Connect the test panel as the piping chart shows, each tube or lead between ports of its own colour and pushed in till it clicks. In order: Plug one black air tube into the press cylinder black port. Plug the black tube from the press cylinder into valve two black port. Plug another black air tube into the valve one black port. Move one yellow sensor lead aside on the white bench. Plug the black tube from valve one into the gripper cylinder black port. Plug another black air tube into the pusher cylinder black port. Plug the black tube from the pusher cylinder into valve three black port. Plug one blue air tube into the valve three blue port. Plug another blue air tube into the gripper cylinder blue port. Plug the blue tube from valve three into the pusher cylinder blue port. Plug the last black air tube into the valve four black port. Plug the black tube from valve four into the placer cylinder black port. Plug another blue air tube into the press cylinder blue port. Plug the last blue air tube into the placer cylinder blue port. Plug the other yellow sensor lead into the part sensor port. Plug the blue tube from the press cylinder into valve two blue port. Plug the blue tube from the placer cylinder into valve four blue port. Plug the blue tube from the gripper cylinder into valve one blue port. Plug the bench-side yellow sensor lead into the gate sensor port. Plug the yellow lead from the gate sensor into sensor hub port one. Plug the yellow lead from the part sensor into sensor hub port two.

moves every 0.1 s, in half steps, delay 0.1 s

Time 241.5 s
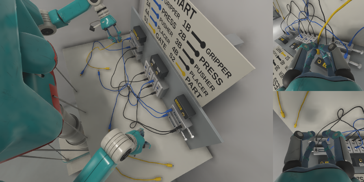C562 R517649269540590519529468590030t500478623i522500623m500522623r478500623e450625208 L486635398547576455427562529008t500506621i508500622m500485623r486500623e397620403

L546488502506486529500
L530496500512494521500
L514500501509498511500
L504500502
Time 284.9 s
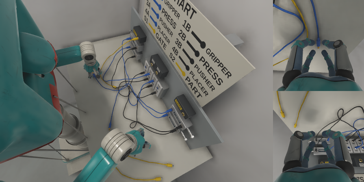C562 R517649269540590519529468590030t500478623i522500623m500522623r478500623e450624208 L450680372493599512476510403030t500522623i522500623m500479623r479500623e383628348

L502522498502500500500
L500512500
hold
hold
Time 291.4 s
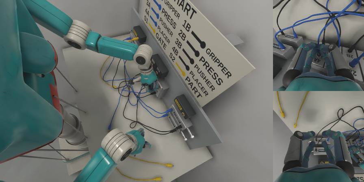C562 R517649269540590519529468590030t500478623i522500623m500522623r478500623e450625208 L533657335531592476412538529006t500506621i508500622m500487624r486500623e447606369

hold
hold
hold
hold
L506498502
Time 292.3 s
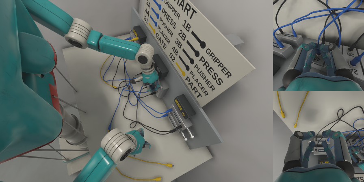C562 R517649269540590519529468590030t500478623i522500623m500522623r478500623e450624208 L534656336531592475412537529006t500506621i508500622m500487624r486500623e449604369

L521496510
L519496510
hold
hold
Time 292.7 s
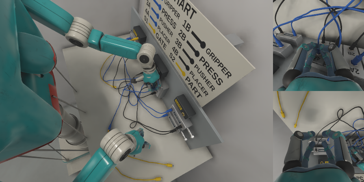C562 R517649269540590519529468590030t500478623i522500623m500522623r478500623e450625208 L536656336530592475412537529006t500506621i508500622m500487624r486500623e450602369

hold
L517494509
L519494510
hold
hold
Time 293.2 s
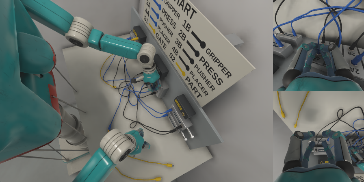C562 R516649269540590519529468590030t500478623i522500623m500522623r478500623e450625208 L536656336530592475412537529006t500506621i508500622m500487624r486500623e451602368

hold
L512494505
L504494502
L502494502
hold
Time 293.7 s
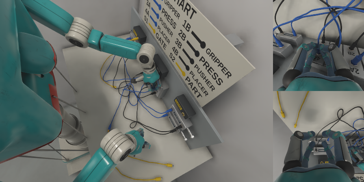C562 R517649269540590519529468590030t500478623i522500623m500522623r478500623e450625208 L535656336531592476412537529006t500506621i508500622m500487624r486500623e450603369

hold
L504494502
L506492504
L510492507
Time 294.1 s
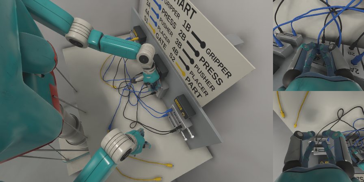C562 R517649269540590519529468590030t500478623i522500623m500522623r478500623e450625208 L535656336531592476412537529006t500506621i508500622m500487624r486500623e449603369

L511492507
L513490507
L513490509
hold
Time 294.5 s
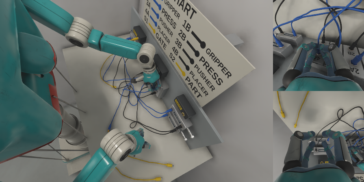C562 R517649269540590519529468590030t500478623i522500623m500522623r478500623e450625208 L536656336530592475412537529006t500506621i508500622m500487624r486500623e450602369

hold
L517492509
L521492512
hold
hold
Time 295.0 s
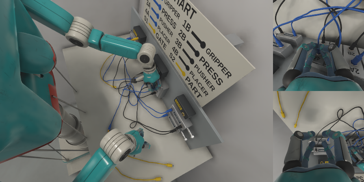C562 R516649269540590519529468590030t500478623i522500623m500522623r478500623e450624208 L536656336529592475412536529006t500506621i508500622m500487624r486500623e451602368

hold
L511492507
L504492504
L502492502
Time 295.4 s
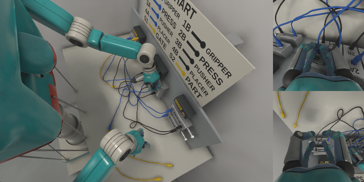C562 R517649269540590519529468590030t500478623i522500623m500522623r478500623e450625208 L536656336530592475412537529006t500506621i508500622m500487624r486500623e450602369

hold
hold
L504490504
L506490506
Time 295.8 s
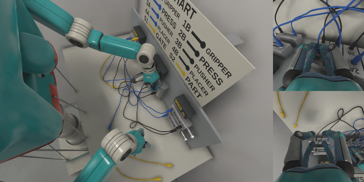C562 R517649269540590519529468590030t500478623i522500623m500522623r478500623e450625208 L535656336531592476412537529006t500506621i508500622m500487624r486500623e449603369

L508488507
L509488509
L511488509
L513488509
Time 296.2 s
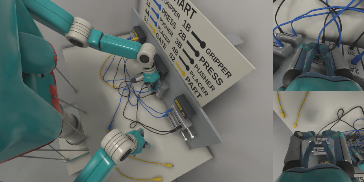C562 R517649269540590519529468590030t500478623i522500623m500522623r478500623e450625208 L535656336530592475412537530006t500506621i508500622m500487624r486500623e450603369

hold
hold
L517488511
L521488512
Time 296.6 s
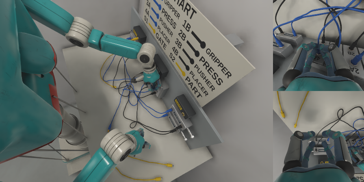C562 R517649269540590519529468590030t500478623i522500623m500522623r478500623e450625208 L535656336530592475412536529006t500506621i508500622m500487624r486500623e450602369

hold
hold
hold
L504494502
L488498495
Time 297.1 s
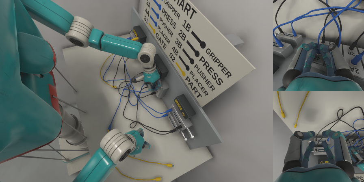C562 R517649269540590519529468590030t500478623i522500623m500522623r478500623e450625208 L536656336529592475411536529006t500506621i508500622m500487624r486500623e451601368

L487498493
hold
hold
hold
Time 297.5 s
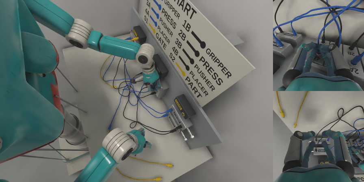C562 R518649270540590519530468590030t500478623i522500623m500522623r478500623e450624208 L535656336532592476412538529006t500506621i508500622m500487624r486500623e448604369

R496490500 L494498498m500525483r524500484
R496484502 L498498500t500494495i487500491m500518488r517500489
R493480508502502502500 Lt500506500i502500498m500503496r503500497
R490482519504506506500 L494498498t500514502i512500501m500493499r493500500
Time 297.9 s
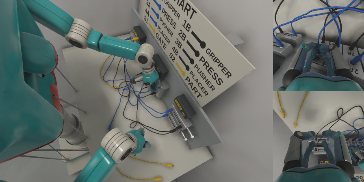C562 R517648270540590519529468590030t500478623i522500623m500522623r478500623e450625209 L535656336532592476412538529006t500506621i508500622m500487624r486500623e448604369

R478496546503512508500 L492494495t500516503i514500502m500491500r492500500
R465514567503516510500 L488488497t500513502i513500502m500490501r491500500
R458530577501520510500 L484474501498500502500t500505501i506500501m500495501r495500501
R456540575497520510500 L478456504496502502500r498500500
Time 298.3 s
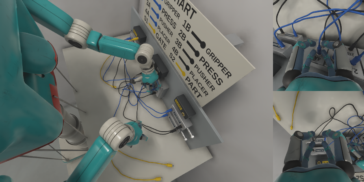C562 R513648279536591518538468586030t500478623i522500623m500522623r478500623e451627218 L534655335532592476412538529028t500521623i520500623m500480623r480500623e447605369

R455546567493520510500 L467432515490502503500t500499500
R458550555489520511500 L453416532484502505500r501500500
R469544538491514511500 L444412548480504502500
R480534519493508508500 L437420557478504500500
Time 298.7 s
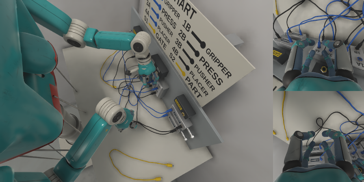C562 R504658293531595509554475581030t500478623i522500623m500522623r478500623e446630232 L527642339529590469412538527031t500522623i522500623m500478623r478500623e443609375

R492520505 L433432565478504496500
R496510500500500502500 L428442569481502490500
L422452574485500485500
L418464576489498481500
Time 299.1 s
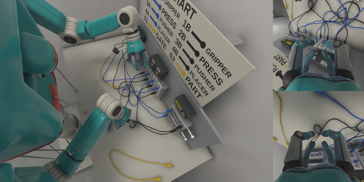C562 R501664295527596505557480580030t500478623i522500623m500522623r478500623e445630236 L513627353532583455414545523031t500522623i522500623m500478623r478500623e432615386

L418476576496496478500
L418484574500494476500
L416494572506494474500e388526515
L416504570512492475500e381522507
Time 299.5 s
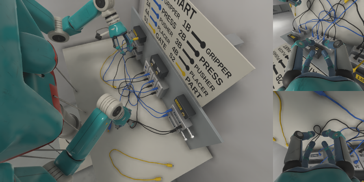C562 R501664295527596505557480580030t500478623i522500623m500522623r478500623e445630235 L496622369546575453422560518031t500522623i522500623m500478623r478500623e411622394

L418512568518490477500e380514501
L421518564523490482500e380504495
L423526558529488488500e387496489
L428532553534488497500e399492488
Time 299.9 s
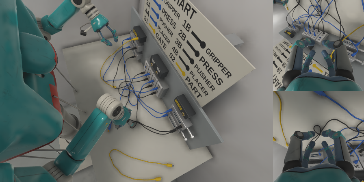C562 R501664295527596505557480580030t500478623i522500623m500522623r478500623e445630235 L479624385561571466432570522031t500522623i522500623m500478623r478500623e385625394

L436536543539488509500e426490492
L447538534541488519500e454492498
L460536523540488527500e488496505
L473532512538488533500e517500511
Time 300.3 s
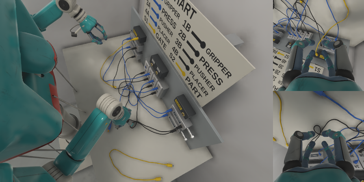C562 R501664295527596505557480580030t500478623i522500623m500522623r478500623e445630235 L465632395560580492426559534031t500522623i522500623m500478623r478500623e369623393

L486522505530490528500e531504510
L494514500520494522500
L498508498509496513500
L500504498504498506500
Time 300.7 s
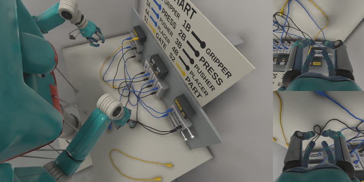C562 R501664295527596505557480580030t500478623i522500623m500522623r478500623e445630235 L460638397543589515415534539031t500522623i522500623m500478623r478500623e373623395

hold
hold
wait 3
R500500500
hold
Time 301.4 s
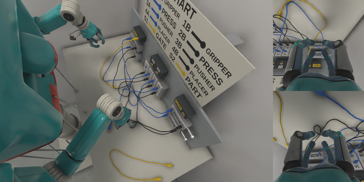C562 R501664295527596505557480580030t500478623i522500623m500522623r478500623e445630235 L460639397540590517413531539031t500522623i522500623m500478623r478500623e375623395

hold
hold
Re517498489
Re551496468
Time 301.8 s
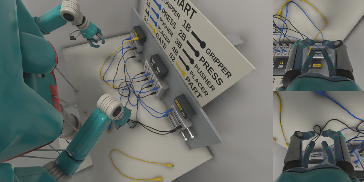C562 R501664295527596505557480580030t500478623i522500623m500522623r478500623e445630235 L460639397540590517413531539031t500522623i522500623m500478623r478500623e375623395

Re578490454
Re588484455
R500498498e589478459
Re589472467
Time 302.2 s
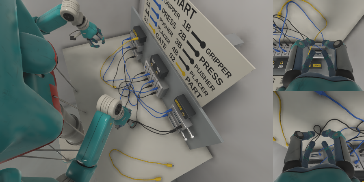C562 R501664296527596505557480580030t500478623i522500623m500522623r478500623e459628227 L461639397540590517413531539031t500522623i522500623m500478623r478500623e375623395

Re588466473
Re588460481
R500500498e587456487
R500498498500502500500e563464493
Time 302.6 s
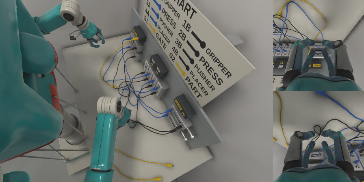C562 R501664296527596505557480580030t500478623i522500623m500522623r478500623e479621221 L461639397540590517413531539031t500522623i522500623m500478623r478500623e375623395

R500498498e528482498
hold
hold
hold
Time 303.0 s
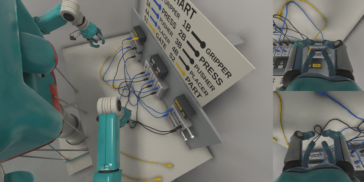C562 R501664295527596505558480579030t500478623i522500623m500522623r478500623e487616220 L460639397540590517413531539031t500522623i522500623m500478623r478500623e375623395

R500490500
R498480500500500502500
R496470500504510506500
R492466499509524511500
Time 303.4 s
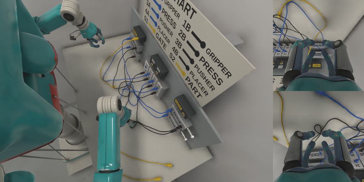C562 R501661295526596505558480579030t500478623i522500623m500522623r478500623e487616220 L461639397540590517413531539031t500522623i522500623m500478623r478500623e375623395

R484474497511538513500
R482482497513548513500
R478490498513554513500
R478498498511556511500
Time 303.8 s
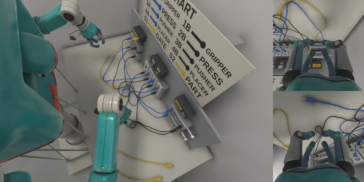C562 R498657295518598507581481556030t500478623i522500623m500522623r478500623e482619220 L461639397540590517413531539031t500522623i522500623m500478623r478500623e375623395

R478504498509556509500
R476506496509556509500
R476510496507558509500
R476512496505558508500
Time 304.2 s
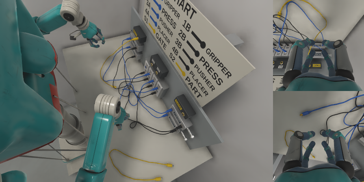C562 R493658294514599507598485516030t500478623i522500623m500522623r478500623e471624222 L461639397540590517413531539031t500522623i522500623m500478623r478500623e375623395

R476514496504558506500
R476518496504558506500e445514514
R476520496502558506500e445510514
R478520496502558506500e444508518
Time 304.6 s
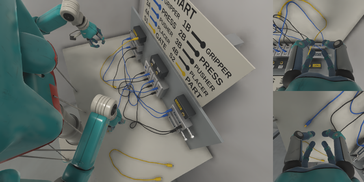C562 R488662293510599505596492472030t500478623i522500623m500522623r478500623e458628225 L460639397540590517413531539031t500522623i522500623m500478623r478500623e375623395

R478522496500558506500e444508522
R480524496497558508500e448506526
R482524497495556508500e452504528
R482522497495554508500e456500527
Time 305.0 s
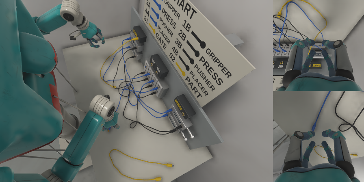C562 R483667293505600500575496434030t500478623i522500623m500522623r478500623e446630230 L460639397540590517413531539031t500522623i522500623m500478623r478500623e375623395

R486518497496546506500
R492514497496534504500
R496510498498520502500
R498504498498508502500
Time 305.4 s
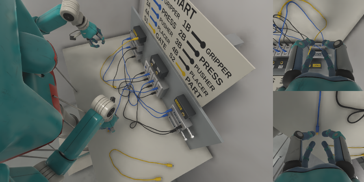C562 R481672292500600496552496415030t500478623i522500623m500522623r478500623e439630235 L460639397540590517413531539031t500522623i522500623m500478623r478500623e375623395

hold
R500496500500500500500
hold
hold
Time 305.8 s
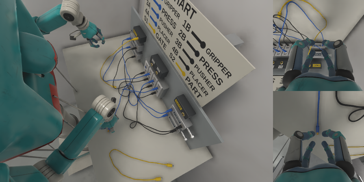C562 R481672292500600495550496414030t500478623i522500623m500522623r478500623e438630236 L460639397540590517413531539031t500522623i522500623m500478623r478500623e375623395

hold
R500512506496500502500
R501526512490502503500
R501538514488504505500
R501544514488504505500
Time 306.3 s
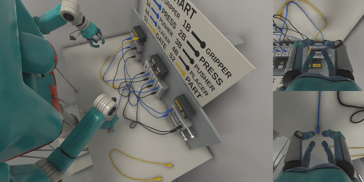C562 R481674292499600493550495414030t500478623i522500623m500522623r478500623e439630238 L460639397540590517413531539031t500522623i522500623m500478623r478500623e375623395

R501542510490502503500
R502534506494500502500
R500522502
R500512500
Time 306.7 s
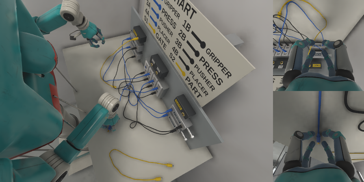C562 R481684295495599485549489413030t500478623i522500623m500522623r478500623e442629244 L460639397540590517413531539031t500522623i522500623m500478623r478500623e375623395

R500504500
Rt500499501
Ri501500501
hold
Rt500498501
Rt500497501
Ri502500501
Rt500497502
Rt500502501i498500501m500495500r503500500
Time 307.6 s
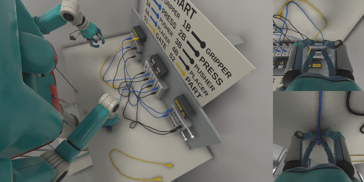C562 R481686295495599485549489413029t500480622i521500623m500522623r478500623e442629244 L460639397540590517413531539031t500522623i522500623m500478623r478500623e375623395

Rt500503501i496500501m500494500r504500501
R498500498t500504500
Rt500505500i495500500m500494500r505500500
Rt500505500i495500500m500494500r506500500
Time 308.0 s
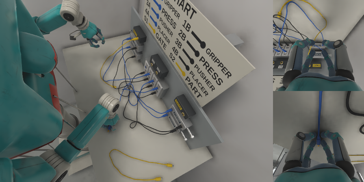C562 R481685295495599485549489413020t500483623i517500623m500517624r481500624e442629244 L460639397540590517413531539031t500522623i522500623m500478623r478500623e375623395

Rt500505500i495500500m500494500r506500500
Rt500505500i495500500r506500500
R500500498t500501500i495500500m500499499r500500499
Rt500499500i494500500
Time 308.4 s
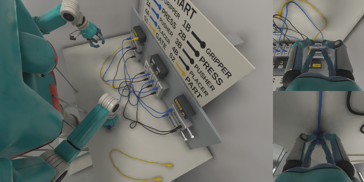C562 R481686295495599485549489413012t500488624i512500624m500514625r485500624e442629244 L460639397540590517413531539031t500522623i522500623m500478623r478500623e375623395

Rt500505498i493500497m500490496r509500496
Rt500508496i491500494m500486494r514500494
Rt500509496i490500493m500486494r515500494
Rt500509495i489500493m500486492r515500493
Rt500509495i489500494m500484492r516500492
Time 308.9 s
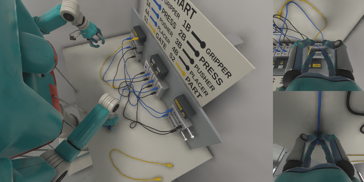C562 R481686295495599485549489413009t500489623i509500622m500512624r485500624e442629244 L460639397540590517413531539031t500522623i522500623m500478623r478500623e375623395

Rt500510495i489500494m500483491r518500491
Rt500510494i488500493m500482490r519500490
R500496500500498500500t500511494i486500492m500481489r520500489
R500486502502494500500t500512493i485500491m500479488r521500488
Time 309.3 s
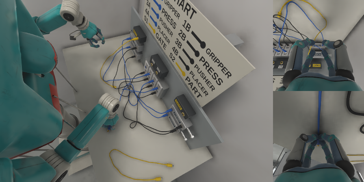C562 R481685295495599485549489413008t500490623i508500622m500512624r486500624e442629244 L460639397540590517413531539031t500522623i522500623m500478623r478500623e375623395

R499466508508484501500t500512493i484500490m500478487r523500487e507502489
R499444514512476499500t500513493i483500489m500477486r524500486e509502483
R500428522518470497500t500512492i482500487m500476484r525500484e511502487
R502422530520468496500t500512492i481500486m500475483r526500483e513500491
